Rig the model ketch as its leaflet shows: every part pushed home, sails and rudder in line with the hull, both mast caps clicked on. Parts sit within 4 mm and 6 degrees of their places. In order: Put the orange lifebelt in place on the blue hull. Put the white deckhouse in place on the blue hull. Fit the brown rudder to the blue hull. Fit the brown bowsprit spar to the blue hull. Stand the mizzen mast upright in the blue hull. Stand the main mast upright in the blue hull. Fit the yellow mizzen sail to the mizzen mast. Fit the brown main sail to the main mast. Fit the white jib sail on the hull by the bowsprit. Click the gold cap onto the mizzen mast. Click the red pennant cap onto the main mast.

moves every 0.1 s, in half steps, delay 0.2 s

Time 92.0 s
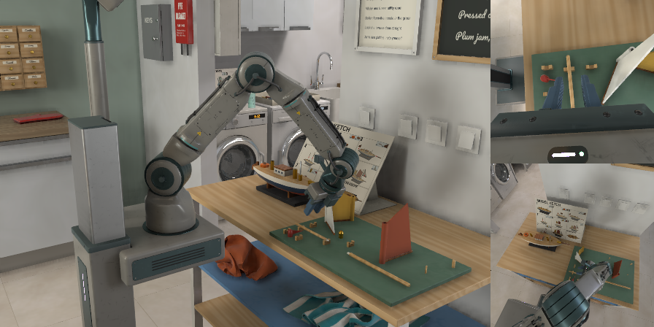C517 R552649612470582548585500553028e508537585

hold
hold
hold
R500524500
R498550499
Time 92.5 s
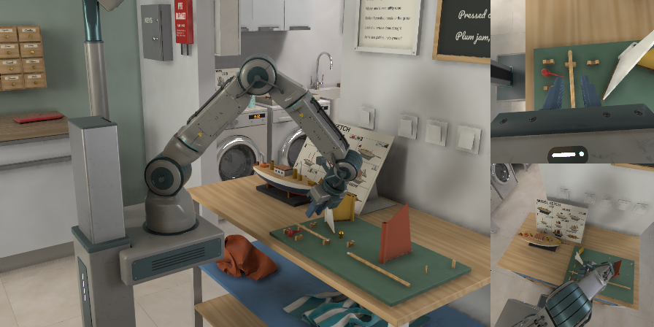C517 R553649610469582548583499555028e509538584

R498564499
R498556499500502500500
R498544501
R498534499
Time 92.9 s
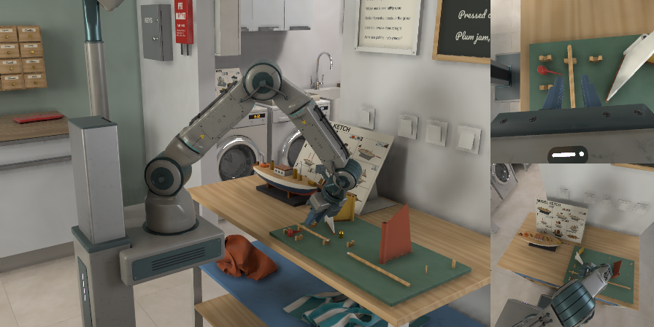C517 R553659610468582548583500555028e515544583

R498520499
hold
hold
hold
